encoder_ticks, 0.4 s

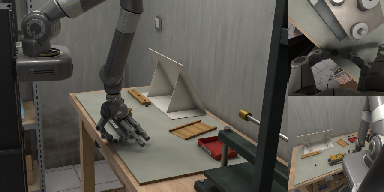R joints 20 53 6 143 23 -23 7, 331 -65 23, 5 -3 -100, 83 -56 6, 27, tips 0 -26 157, 30 125 157, 0 24 160, -30 125 156. Torso joints 978. Base. Camera 54 -1498 707, 25 91 -32, 97 -25 3
2278,2648,2121,3678,2304,1786,2130,27,0,-26,157,30,125,157,0,24,160,-30,125,156,978,0,0,2048

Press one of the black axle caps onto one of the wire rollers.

2279,2660,2121,3672,2304,1778,2132,27,0,-27,158,30,126,157,0,24,160,-30,125,156,978,0,0,2048
